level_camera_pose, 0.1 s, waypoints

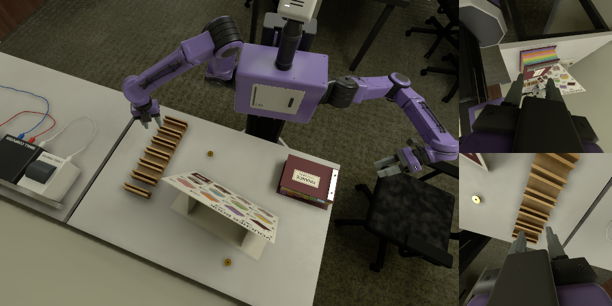R -304 846 544, 0 100 0, -98 0 -19, 42. L 600 890 367, -76 64 -11, -24 -44 -87, 46. Base. Camera 1048, 1 90 44, 100 -1 0
R424711386500600500402500481042 L650723342424564489476456413046 B500500500

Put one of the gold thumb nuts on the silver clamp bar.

R424711386501600501402501482042 L650723342424564489475456414046 B500500491
